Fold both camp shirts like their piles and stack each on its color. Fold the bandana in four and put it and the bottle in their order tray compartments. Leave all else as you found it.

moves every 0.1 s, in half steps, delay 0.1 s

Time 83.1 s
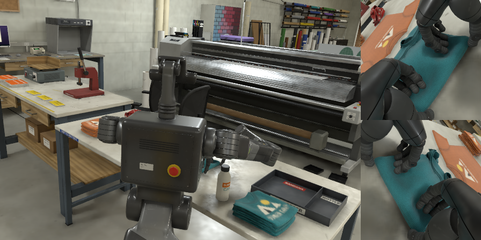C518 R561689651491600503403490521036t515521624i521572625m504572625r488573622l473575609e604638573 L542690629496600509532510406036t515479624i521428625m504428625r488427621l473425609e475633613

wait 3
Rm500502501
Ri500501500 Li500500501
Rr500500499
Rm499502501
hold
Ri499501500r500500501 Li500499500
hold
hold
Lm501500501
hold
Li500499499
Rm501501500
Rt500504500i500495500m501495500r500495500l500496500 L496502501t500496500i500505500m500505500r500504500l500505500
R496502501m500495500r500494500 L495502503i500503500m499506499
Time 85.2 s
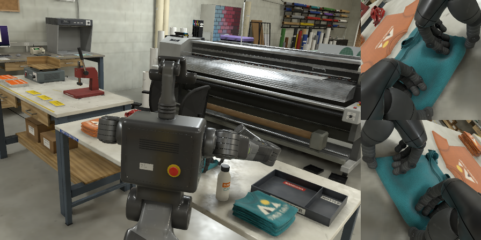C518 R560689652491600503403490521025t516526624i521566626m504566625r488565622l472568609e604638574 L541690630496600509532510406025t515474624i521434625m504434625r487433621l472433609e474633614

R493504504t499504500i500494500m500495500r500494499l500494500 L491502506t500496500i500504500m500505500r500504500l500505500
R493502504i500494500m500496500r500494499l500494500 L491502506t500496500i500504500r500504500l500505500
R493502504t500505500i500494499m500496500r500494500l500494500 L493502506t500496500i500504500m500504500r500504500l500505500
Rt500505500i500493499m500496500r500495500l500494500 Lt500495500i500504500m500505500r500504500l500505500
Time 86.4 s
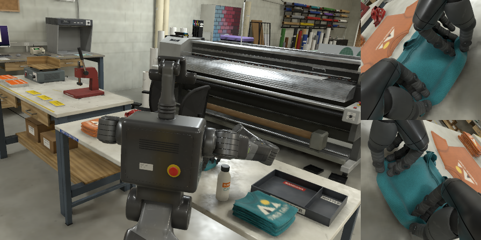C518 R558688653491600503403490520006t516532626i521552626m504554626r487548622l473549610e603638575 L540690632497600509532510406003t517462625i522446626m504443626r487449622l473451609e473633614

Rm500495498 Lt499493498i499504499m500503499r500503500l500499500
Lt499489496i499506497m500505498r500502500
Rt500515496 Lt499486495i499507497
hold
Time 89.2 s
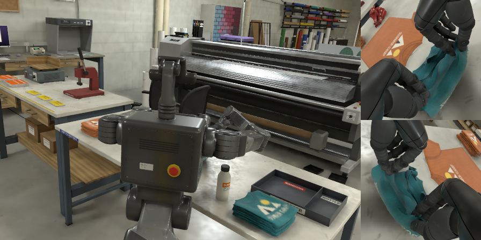C518 R549668661499600495402500521002t516536625i522553626m503552625r487547622l473549610e592625588 L531669640506600502532500405000t514454623i522447626m505447625r487453622l473450609e457617623

R492492502
hold
hold
hold
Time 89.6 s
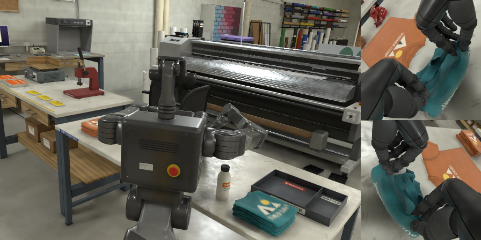C518 R548667662500600494402501521002t516536625i522553626m503552625r487547622l473549610e592625589 L529668641506600501532499405000t514454623i522447626m505447625r487453622l473450609e456615624

hold
hold
R501500496 L499498496t504475486i498517492m500506497r500497500l499498501
R506504491 L502498491t502496497i499499499m500494500r500492500l497488502
R514510481502500502500 L509498486t502521502i501483500m500480501r498473502l499475501
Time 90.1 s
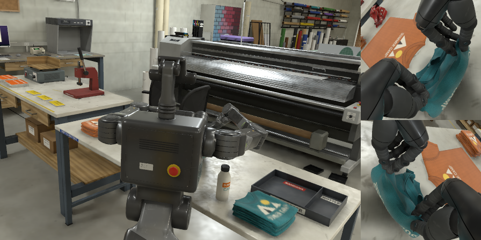C518 R549667662500600495402501521002t516536625i522553626m503552625r487547622l473549610e592625588 L530668640506600501532499405000t512454622i519445626m504446624r487449622l471446610e456615623

R521514475 L512498481t503530502i502476500m500476501r499473500l501475499
R525520472502500502500 L514498479t501530502i501478499r501482499
R523520475503500504500e525510474 L514498479t500515500i500490499r502492499l501492499
R519526476e523512475 L514498479
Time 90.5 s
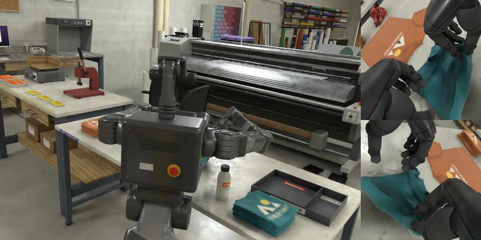C518 R553671657498600496402499521001t516536625i522553626m503552625r487547622l473549610e598628583 L533668637506600501532499405047t515484624i521422625m504422625r487423622l472422609e460616622

R520526477 L514498481
R516532478500500502500 L516502478500498500500
R515530483 L518502478t500499500
R515532485503500504500 L516508478
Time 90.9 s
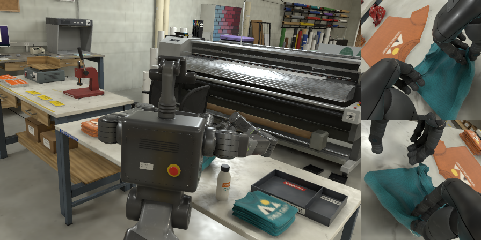C518 R557677654497600497402497521001t516536625i522553626m503552625r487547622l473549610e602631578 L536668633506600501533499405048t515485624i521422625m504422625r488422622l472420610e464616621

R513532485 L514516481
R512534487 L513526483
R508534488 L515528485
R507528492500500502500 L512526487
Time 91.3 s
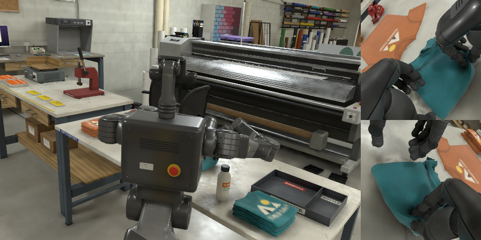C518 R560684651495600498402496521001t516536625i522553626m503552625r487547622l473549610e603635575 L539673630506600501533499405047t515484624i521422625m504422625r488422622l472420610e467619619

R503518495 L508518490
R502508498
hold
L498498498
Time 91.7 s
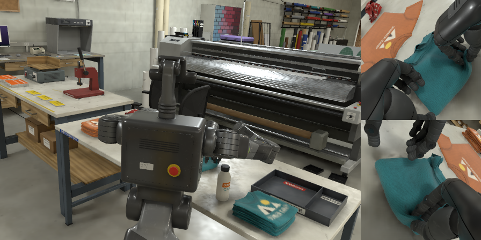C518 R560686651494600498402495521001t516536625i522553626m503552625r487547622l473549610e603636575 L541675629506600502533499405047t515484624i521422625m504422625r488422622l472420610e469621619

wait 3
L498500498t500498500i500501500m500501500r500502500l500501500
L496504501t500491499i500504500m500502500
L496510503t500497500i500501500m500501500
L496510503t499501500m500501500
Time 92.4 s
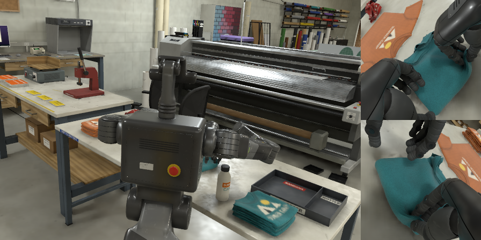C518 R560686651494600498402495521001t516536625i522553626m503552625r487547622l473549610e603636575 L541676629506600502533499405040t516479624i521424625m504423625r488423622l472421610e469622619

L496510503i500499500
L496510501
L494510501
L496510501t500501500
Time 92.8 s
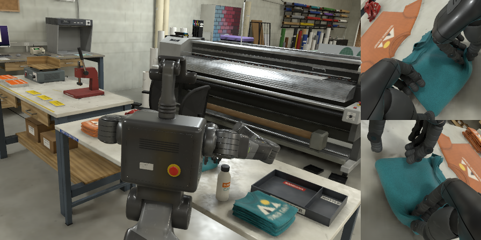C518 R560687651494600498402495521001t516536625i522553626m503552625r487547622l473549610e603636575 L540679630506600502533499405043t515482624i521423625m504424625r488423622l472421610e468623619

L496510503e498500500
L496512503
L495510503
L494510501
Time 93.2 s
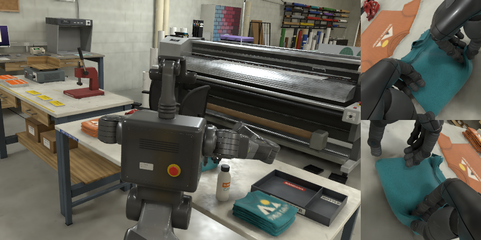C518 R560686651494600498402495521001t516536625i522553626m503552625r487547622l473549610e603636575 L540681630506600502533499405044t515482624i521423625m504424625r488423622l472421610e468623619

L496510501
L496510501
L496510503e498518498
L496510503e495520497
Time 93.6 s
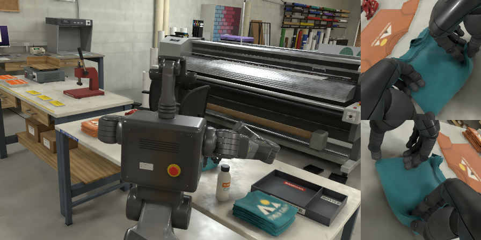C518 R560687651494600498402495521001t516536625i522553626m503552625r487547622l473549610e603636575 L540683631506600501533499405044t515482624i521423625m504424625r488423622l472421610e468625618

L496510503e497520496
L496508503e497516496
L495510503
L495510503
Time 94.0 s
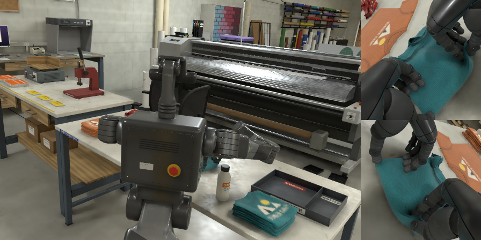C518 R560687651494600498402495521001t516536625i522553626m503552625r487547622l473549610e603637575 L539686632506600501533499405044t515482624i521423625m504424625r488423622l472421610e467629618

L495512503
L496510503
hold
hold
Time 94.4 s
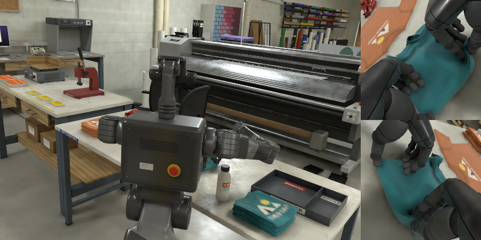C518 R560686651494600498402495521001t516536625i522553626m503552625r487547622l473549610e603636575 L539688633506600502533499405044t515482624i521424625m504424625r488424622l472421610e466630618

L498500498500502500500
Li500501500
L498498498
hold
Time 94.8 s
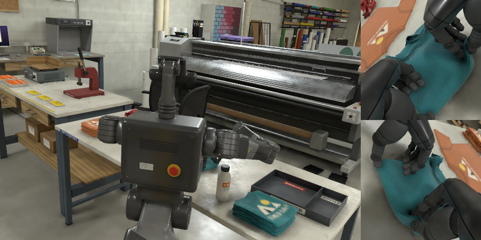C518 R560686651494600498402495521001t516536625i522553626m503552625r487547622l473549610e603636575 L539688633506600502532500405043t515482624i521424625m504424625r488424622l472421610e466630618

Li500500501
hold
L498500498
L498502498
L498504498m500499500
L498506500
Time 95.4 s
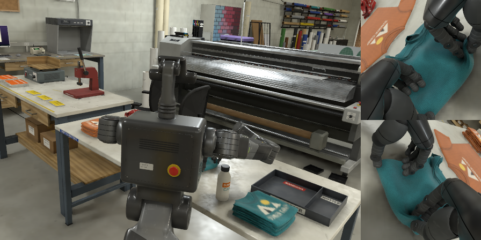C518 R560686651494600498402495521001t516536625i522553626m503552625r487547622l473549610e603636575 L539688633506600502532500405043t515482624i521424626m504424625r488424622l472421610e466630618

Li501500499
Lr500499499
L498502498i500499499
hold
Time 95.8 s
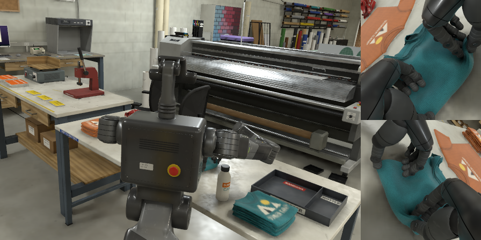C518 R560686651494600498402495521001t516536625i522553626m503552625r487547622l473549610e603636575 L539689633506600502532500405043t515483624i522424625m504424625r488424621l472421610e466630618

L498502498r499499500
hold
Li500500501
Lm500499501
Lr500500501
L498502498t500496500i500503500m500503501r500503501l501503500
L496502501t500495500i500506500m500505500r501505500
L494504501m500505500r501505500l500503500
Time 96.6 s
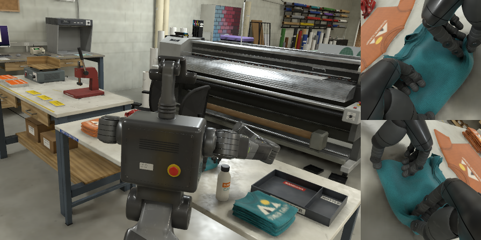C518 R560686651494600498402495521001t516536625i522553626m503552625r487547622l473549610e603636575 L539689633506600502532500405040t515481624i521425626m504425625r487425622l472422610e466631618

L494504501t500496500i500506500m500505500r500505500l500503500
L494504501t500496500i500506500m500505500r500505500l500503500
R498498498 L494504501t500496500i500506500m500505500r500505500l500504500
L494504501t500496500i500506499m500504500r500505500l500504500
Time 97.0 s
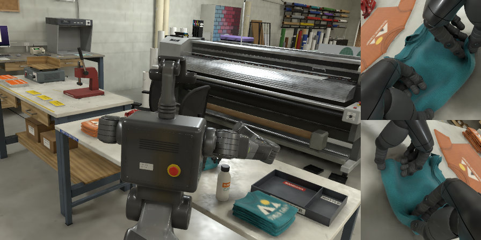C518 R560686651494600498402495521001t516536625i522553626m503552625r487547622l473549610e603636575 L538689634506600502532500405029t515476624i521432626m504432625r488432622l473426610e466631618

L494506501t500496500i500507499m500504500r500505500l500504500
L492504502t500496500i500506500m500504501r500505500l500505500
L494504499t500495500m500504501r500505500l500505500
Lt499495500i500505500m500504501r500505500l500506500
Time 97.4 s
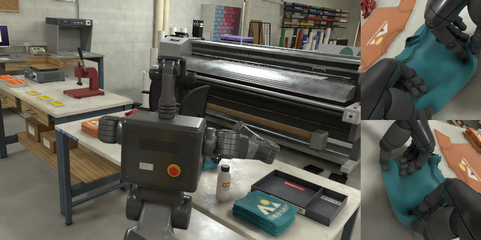C518 R560686651494600498402495521001t516536625i522553626m503552625r487547622l473549610e603636575 L538689635506600502532500405020t516473625i522438626m504437625r488438622l472432610e465630618

L497506496t499494500i499506500m500505500r500505500l500506500
Lt499494500i499507500m500505500r500505500l500506500
Lt500493499i500507499m500505500r500505500l500506500
Lt500492499i500509499m500505500r500505500l500506500
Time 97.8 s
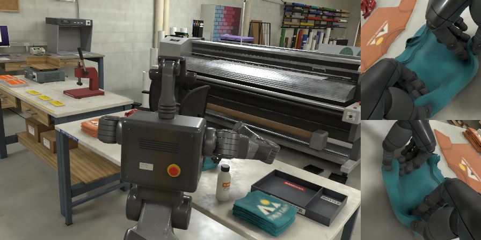C518 R560686651494600498402495521001t516536625i522553626m503552625r487547622l473549610e603636575 L537689635506600502532500405012t515470625i521443627m504442625r488444622l472440610e465631618

Lt500495499i500504499m500505500r500506500l500506499
L497504496t499497499m500505500r500506500l500506499
Lt500493498i500505498m500501499l500506500
Lt500489497i499507498m500501499
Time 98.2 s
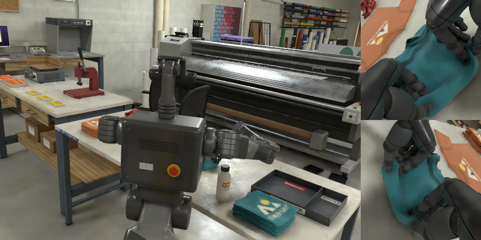C518 R560687651494600498402495521001t516536625i522553626m503552625r487547622l473549610e603637575 L537689635506600502532500405008t515469625i521446626m504446626r487451622l472447609e465630618

Lt500484496i499509497m500502498
hold
hold
hold
Lr500502499
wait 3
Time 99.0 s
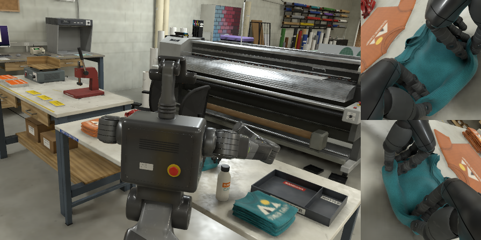C518 R560686651494600498402495521001t516536625i522553626m503552625r487547622l473549610e603636575 L538689634506600502532500405005t516467625i521448626m504445625r487452622l472450609e465631618

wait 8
R496492503499500496500t504536482i497478490 L495498497500498500500t501483495i499509497m500503499
R493482508497500495500t504535483i497479490m501490495 L493488497t502474490i499514494m500505498
R486472513494500493500t503534484i497479491m501491496 L491476498502498498500t503469486i498518492m500507497
R483464516492498493500t504533485 L490466502t503469486m500508497
R479456517 L489458504
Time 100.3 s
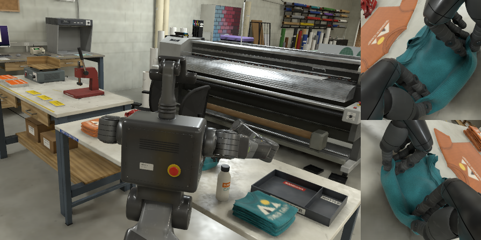C518 R559683653498600496402499521001t515536625i522552626m503552625r487547622l473549610e601634579 L537687634507600502533500406003t516465625i524449626m504446625r487452622l472450609e464629619

R479452515497500496500 L486456509500500498500
R477454517i497481492m502491496e486472521 L482456510t502469486
R475456519 L479460515
R473458520 L477460517
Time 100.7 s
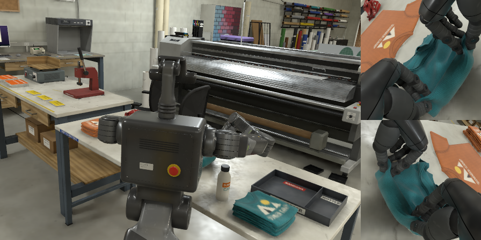C518 R555675656500600494402501521002t516535625i522552626m504552626r487547622l473549610e598629583 L534679636508600502533499406003t516465625i524449626m503446625r487452622l472451609e460626621

R471458518t503533485 L475462519e480474510
R475458517 L475462517
R475456519 L477462517
R475456519 L477460515
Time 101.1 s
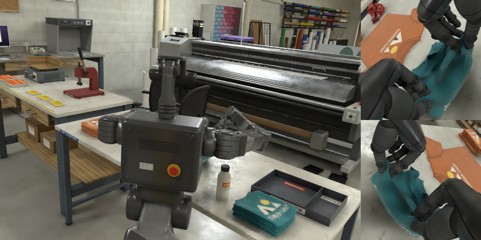C518 R551668660500600494402501521002t515535625i521551626m505552626r487547622l473549610e594625587 L530672640508600502533499406003t516465625i524449626m503446625r487452622l472450609e456621623

R473454520 L479458515e481464508
R472452520 L479456517e483450508
R472450522 L481456516e483452508
R470452523 L479456515e483466506
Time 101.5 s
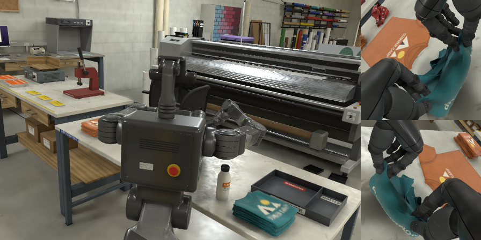C518 R546659664499600494402501521002t515535625i521551626m505552626r487547622l473549610e588620592 L526664643508600502533499406003t516465625i524449626m503446625r487452622l472451609e452613624

R470452523 L479456515e482472504
R472450520502500500500 L479454517e482462502
R473450518 L479454517e482452502
R479454515 L481456514e482456500
